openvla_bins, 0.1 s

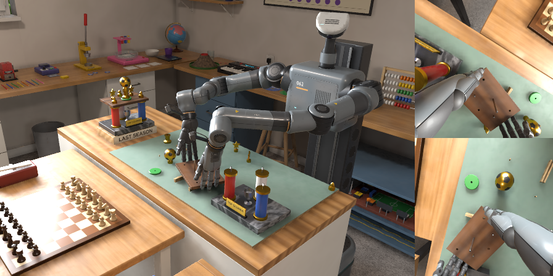R -58 53 1535, 32 73 -60, -17 67 72, 28, tips 59 103 74, 33 143 97, 6 153 102, -22 144 97. L -25 87 1455, -35 3 94, -14 -99 -2, 29, tips 59 -103 74, 33 -144 96, 6 -154 101, -22 -145 96. Base. Camera 799, 2 -91 -40

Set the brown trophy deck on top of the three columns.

128 127 128 128 128 128 35 128 128 128 128 128 128 128 128 128 128 128 128 128 128 128 128 128 128 35 128 128 128 128 128 128 128 128 128 128 128 128 128 128 128
